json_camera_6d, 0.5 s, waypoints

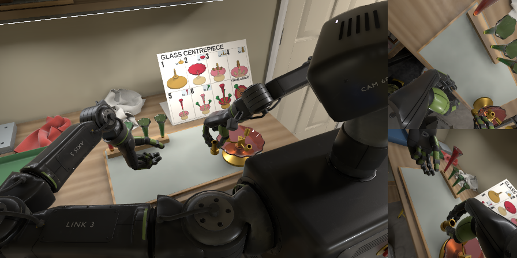R 67 46 828, 0 78 63, -84 -34 42, 11, tips 16 33 124, 24 59 125, 5 59 125, -10 42 56, -22 42 51. L -107 67 777, 83 7 55, 37 -81 -45, 22, tips 15 -28 124, 24 -65 125, 6 -66 125, -10 -41 66, -21 -39 59. Base. Camera 700, 0 -77 -63
{"right": {"position": [0.067, 0.046, 0.828], "rotation": [-0.538, 0.533, -0.653, -0.843, -0.339, 0.418], "gripper": 0.011, "thumb": [0.016, 0.033, 0.124], "index": [0.024, 0.059, 0.125], "middle": [0.005, 0.059, 0.125], "ring": [-0.010, 0.042, 0.056], "little": [-0.022, 0.042, 0.051]}, "left": {"position": [-0.107, 0.067, 0.777], "rotation": [-0.415, -0.576, 0.704, 0.367, -0.815, -0.449], "gripper": 0.022, "thumb": [0.015, -0.028, 0.124], "index": [0.024, -0.065, 0.125], "middle": [0.006, -0.066, 0.125], "ring": [-0.010, -0.041, 0.066], "little": [-0.021, -0.039, 0.059]}, "base": [0.000, 0.000, 0.000]}

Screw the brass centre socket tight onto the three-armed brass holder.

{"right": {"position": [0.150, -0.016, 0.857], "rotation": [-0.216, 0.617, -0.757, -0.976, -0.134, 0.169], "gripper": 0.000, "thumb": [0.016, 0.050, 0.118], "index": [0.022, 0.049, 0.122], "middle": [0.005, 0.052, 0.122], "ring": [-0.010, 0.043, 0.055], "little": [-0.022, 0.042, 0.051]}, "left": {"position": [-0.107, 0.068, 0.776], "rotation": [-0.416, -0.576, 0.704, 0.367, -0.815, -0.449], "gripper": 0.022, "thumb": [0.015, -0.028, 0.124], "index": [0.024, -0.064, 0.126], "middle": [0.006, -0.066, 0.125], "ring": [-0.010, -0.041, 0.066], "little": [-0.022, -0.039, 0.058]}, "base": [0.000, 0.000, 0.000]}
